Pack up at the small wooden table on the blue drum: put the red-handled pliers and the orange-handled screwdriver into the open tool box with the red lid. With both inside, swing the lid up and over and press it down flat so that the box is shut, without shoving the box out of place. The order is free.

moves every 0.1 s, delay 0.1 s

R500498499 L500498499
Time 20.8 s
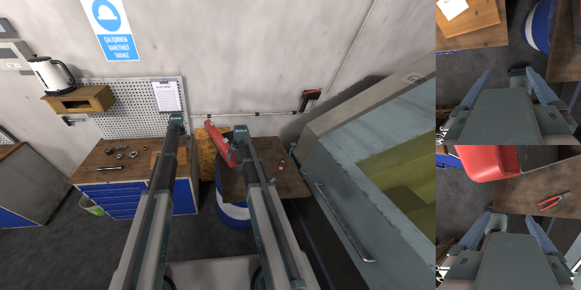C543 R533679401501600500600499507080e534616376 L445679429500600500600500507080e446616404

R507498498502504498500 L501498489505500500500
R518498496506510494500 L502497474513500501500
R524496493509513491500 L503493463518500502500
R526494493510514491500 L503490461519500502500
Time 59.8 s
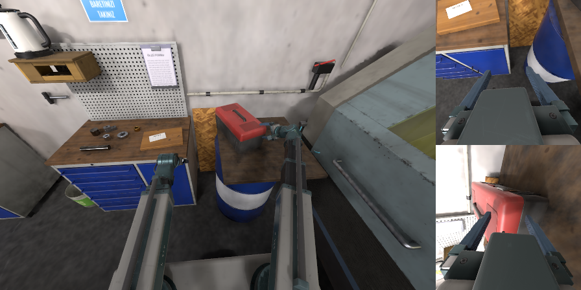C543 R576651445465555575527583452078e589616375 L448665389495577564600500507080e452616324

R500507498495501500500
R500506498496501499500
R500506499
R500506499497500499500
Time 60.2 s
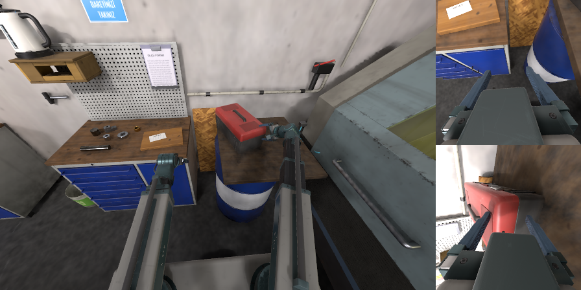C543 R577653446466559573525581447080e589616377 L448664390495577564600500507080e452616325

hold
hold
R500498498501500500500
R501490496505500501500
R505487487508500499500
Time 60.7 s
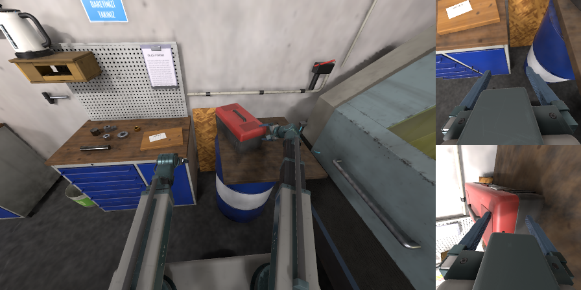C543 R576652445465557575524582449078e588616374 L448665389495577564600500507080e452616324

R510488477508501495500
R512491470507502492500
R514494466506502490500
R516496463505502488500
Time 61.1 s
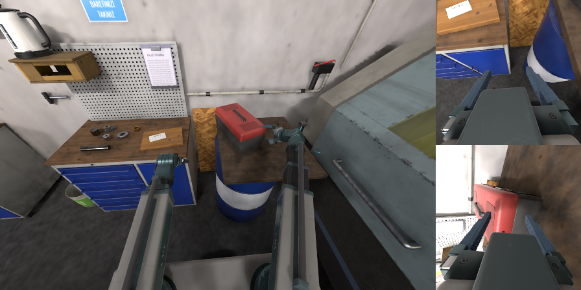C543 R581648435471551581531585458078e588616359 L448665389495577564600500507080e452616324

R515497464504503488500
R509498477503502492500
R503498492
hold
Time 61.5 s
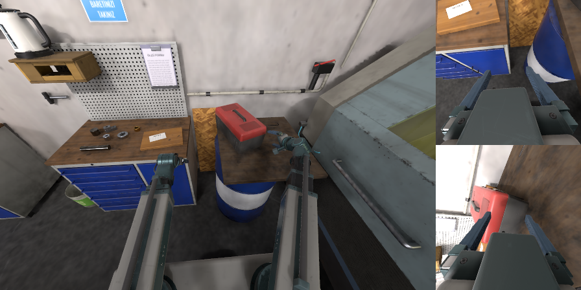C543 R586648423480550585541582461078e587616347 L448664389495577564600500507080e452616324

hold
hold
hold
hold
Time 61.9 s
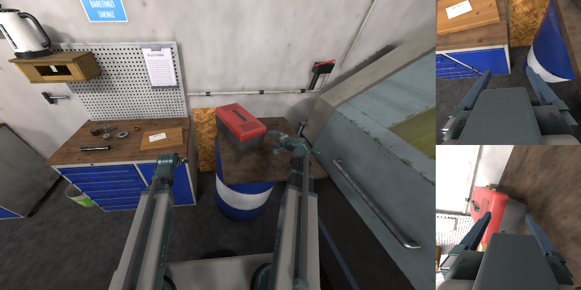C543 R586648423480550585541582461078e587616347 L448665389495577564600500507080e452616324

hold
hold
hold
hold
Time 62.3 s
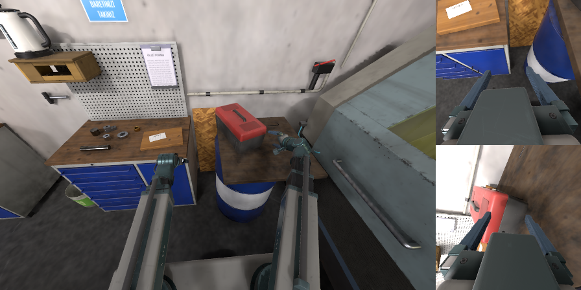C543 R586648423480550585541582461078e587616348 L448665389495577564600500507080e452616324

hold
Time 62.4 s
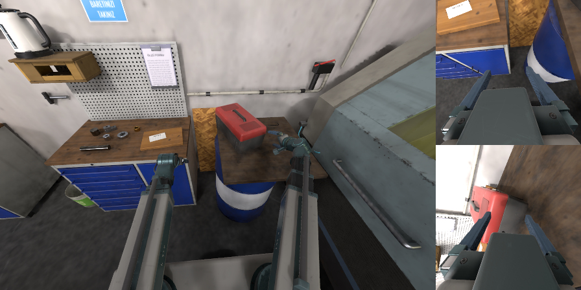C543 R586648423480550585541582461078e587616348 L448665389495577564600500507080e452616324

hold
hold
hold
hold
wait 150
done
